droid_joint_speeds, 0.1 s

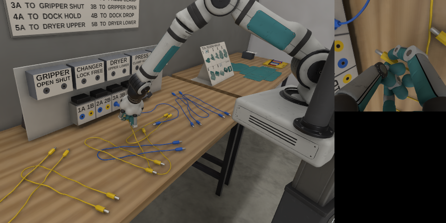R joints -40 56 91 -65 23 -41, 623 358 60, 50 -4 -86, -66 63 -41, 29, tips 0 29 99, 10 -7 145, 16 22 108, -10 7 145, 14 5 119. Torso joints 784. Base. Camera -252 791 593, 71 -54 -45, -57 -82 9

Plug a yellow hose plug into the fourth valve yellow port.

[0.02, -0.08, 0.11, -0.22, -0.07, 0.14, 0.84, 0.000, 0.000, 0.000, 0.000, 0.000, 0.000, 0.000, 0.000, 0.000, 0.000, 0.000, 0.000, 0.000, 0.000, 0.000, -0.001, 0.000, 0.000, 0.00]
